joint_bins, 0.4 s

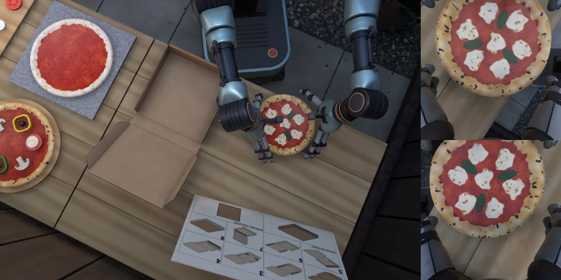R joints 40 -9 52 18 -90 6, 614 -58 35, -1 42 -91, 100 0 -1, 126, tips 0 -97 131, 12 96 132, -12 96 133. L joints 40 -9 52 19 -91 6, 612 58 34, -1 -43 -90, -100 0 1, 126, tips 0 97 130, 12 -95 133, -12 -95 133. Torso joints 739. Base. Camera 804 -234 1086, -16 1 -99, 9 100 0

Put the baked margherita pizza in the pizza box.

126 128 130 128 128 128 255 128 139 137 128 117 136 128 118 135 128 128 128 128 128 128 255 128 119 135 128 138 135 128 138 135 128 128 128 128
